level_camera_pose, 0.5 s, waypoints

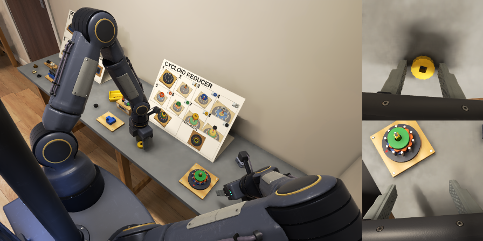R 222 706 409, -20 88 43, 91 0 42, 79. L -113 789 661, 0 100 0, 64 1 -77, 47. Base. Camera 809, 5 70 72, 100 -8 0
R555676352480588543591500542079 L472697415500600500564501423047 B500500500

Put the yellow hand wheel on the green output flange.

L472698415500600500566500425045
